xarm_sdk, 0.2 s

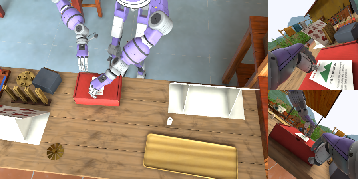R 521 -51 854, 52 24 -82, 74 34 57, 26, tips 15 26 124, 21 67 126, 4 67 125, -13 67 121. L 663 73 876, 32 -21 -93, -78 50 -38, 5, tips 15 -37 124, 21 -56 125, 4 -57 125, -13 -58 122. Base. Camera 1214 542 2142, -45 -19 -88, -36 93 -2
right.set_servo_cartesian([521.4, -51.3, 853.9, 145.0, 0.1, 114.8])
right.set_gripper_position(234)
right.move_thumb(15.0, 25.8, 124.1)
right.move_index(20.6, 67.4, 125.7)
right.move_middle(4.2, 67.1, 125.3)
right.move_ring(-12.6, 67.2, 121.1)
left.set_servo_cartesian([663.2, 72.9, 875.6, -157.7, -0.3, -122.7])
left.set_gripper_position(40)
left.move_thumb(15.1, -37.2, 124.0)
left.move_index(21.1, -56.4, 125.1)
left.move_middle(4.0, -57.1, 125.4)
left.move_ring(-12.7, -57.6, 122.0)
base.move(0.0, 0.0, 0.0)

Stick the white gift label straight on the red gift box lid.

right.set_servo_cartesian([529.4, -48.2, 833.8, 145.1, 0.1, 115.0])
right.set_gripper_position(232)
right.move_thumb(14.9, 26.0, 124.0)
right.move_index(20.7, 67.9, 125.8)
right.move_middle(4.2, 66.4, 125.4)
left.set_servo_cartesian([654.1, 71.0, 870.6, -157.9, -0.2, -122.8])
left.set_gripper_position(130)
left.move_thumb(11.8, -26.8, 125.9)
left.move_index(21.1, -56.5, 125.1)
left.move_middle(4.1, -57.3, 125.2)
base.move(-0.1, 0.0, 0.0)
